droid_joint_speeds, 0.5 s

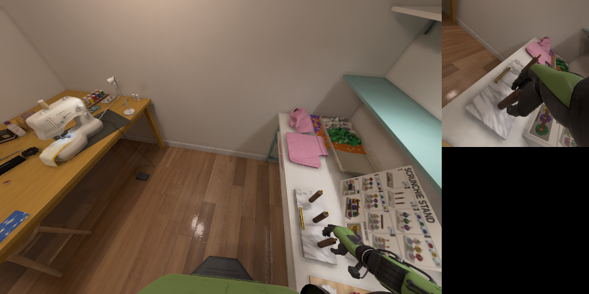R joints -53 71 104 -12 69, 282 -433 867, 1 0 -100, 100 5 1, 39, tips 15 20 125, 24 74 126, 7 74 125, -10 41 66. Torso joints 827. Base. Head 5 48. Camera 129 6 1581, 67 6 -74, 9 -100 0

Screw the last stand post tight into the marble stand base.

[0.00, -0.01, 0.00, 0.01, -0.01, 0.77, 0.000, 0.014, 0.000, 0.000, -0.024, 0.000, 0.000, -0.021, 0.000, 0.000, 0.000, 0.000, 0.000, 0.000, 0.000, 0.000, 0.00, 0.00]
